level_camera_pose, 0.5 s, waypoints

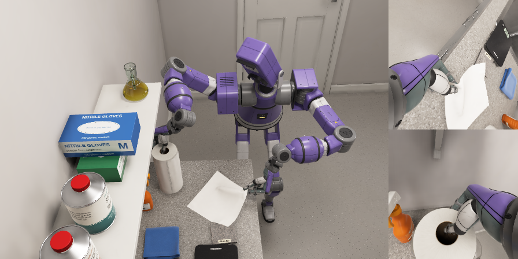R -254 1131 1095, -26 93 -28, -83 -7 56, 28, tips 14 12 125, 22 55 127, 1 55 129, -13 50 122. L 135 1285 967, -94 34 -7, -32 -74 59, 0, tips 12 -38 125, 17 -50 125, 6 -45 63, -10 -43 56. Camera 1342, -5 68 73, 100 7 0
R436783524474593472417493556028t500500500i500500500m500500500r500500500 L534821492406534493468426559000t500500500i500500500m500500500r500500500

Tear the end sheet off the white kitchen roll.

R436783524474593472417493556064t501496500i499532498m503530496r500536500 L534821492406534493468426559022t503517499i497477500m500501509r500502510
